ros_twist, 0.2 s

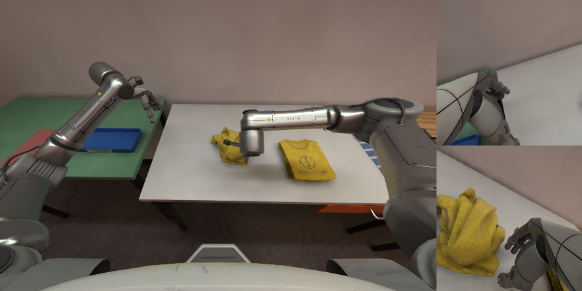R 540 -138 888, 0 0 -100, 89 -46 0, 46, tips 13 19 134, 25 81 135, 6 82 135, -11 83 131. L 692 288 1011, -14 -33 -93, -98 -8 18, 104, tips 9 10 133, 25 -112 135, 6 -113 135, -11 -113 131. Base. Head 0 50. Camera 134 2 1449, 64 0 -77, 0 -100 0

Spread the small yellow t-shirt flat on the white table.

right_twist: {linear: {x: 0.000, y: -0.002, z: 0.000}, angular: {x: 0.00, y: 0.00, z: 0.00}}
right_gripper: {position: 0.046}
right_thumb: {thumb_x: 0.000, thumb_y: 0.000, thumb_z: 0.000}
right_index: {index_x: 0.000, index_y: 0.000, index_z: 0.000}
right_middle: {middle_x: 0.000, middle_y: 0.000, middle_z: 0.000}
right_ring: {ring_x: 0.000, ring_y: 0.000, ring_z: 0.000}
left_twist: {linear: {x: 0.113, y: -0.470, z: -0.112}, angular: {x: 0.33, y: -0.05, z: -0.34}}
left_gripper: {position: 0.104}
left_thumb: {thumb_x: 0.000, thumb_y: 0.000, thumb_z: 0.000}
left_index: {index_x: 0.000, index_y: 0.000, index_z: 0.000}
left_middle: {middle_x: 0.000, middle_y: 0.000, middle_z: 0.000}
left_ring: {ring_x: 0.000, ring_y: 0.000, ring_z: 0.000}
cmd_vel: {linear: {x: 0.000, y: 0.000}, angular: {z: 0.00}}
head: {pan: 0.00, tilt: 0.00}
